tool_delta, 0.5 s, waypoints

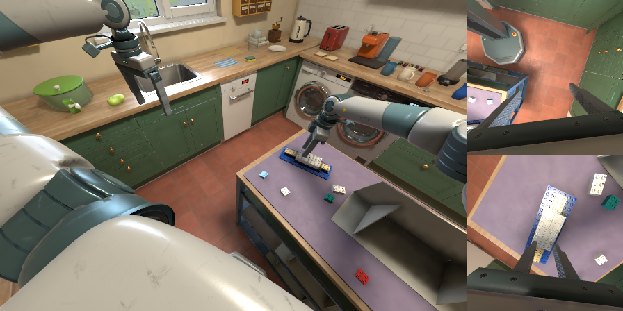R 348 572 496, -8 100 3, -33 0 -94, 44. L -289 324 496, 0 100 0, -86 0 51, 128. Base. Camera 1528, 0 78 63, 100 0 0

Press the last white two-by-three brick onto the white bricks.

R512519490493498430500 L500500500500500500500 B500500500
